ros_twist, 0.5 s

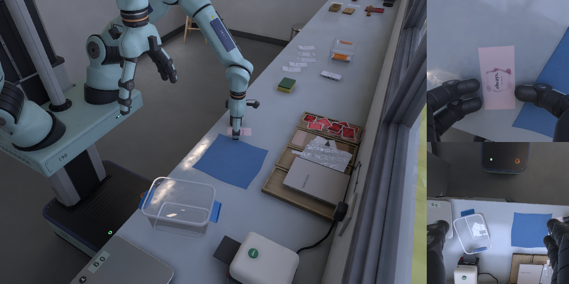R 529 -46 365, 0 0 -100, 0 100 0, 152, tips 0 -92 177, 15 90 178, -15 90 178. L 629 315 2, -1 2 -100, 44 -90 -2, 48, tips 0 36 158, 15 -35 160, -15 -35 160. Camera 1009 -528 773, -37 64 -67, 87 50 0

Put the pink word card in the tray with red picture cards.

right_twist: {linear: {x: 0.000, y: 0.000, z: 0.000}, angular: {x: 0.00, y: 0.00, z: 0.00}}
right_gripper: {position: 0.152}
right_thumb: {thumb_x: 0.000, thumb_y: 0.000, thumb_z: 0.000}
right_index: {index_x: 0.000, index_y: 0.000, index_z: 0.000}
right_middle: {middle_x: 0.000, middle_y: 0.000, middle_z: 0.000}
left_twist: {linear: {x: 0.000, y: 0.000, z: 0.003}, angular: {x: 0.00, y: 0.00, z: 0.00}}
left_gripper: {position: 0.027}
left_thumb: {thumb_x: 0.000, thumb_y: -0.014, thumb_z: -0.004}
left_index: {index_x: 0.000, index_y: 0.012, index_z: -0.002}
left_middle: {middle_x: 0.000, middle_y: 0.012, middle_z: -0.003}
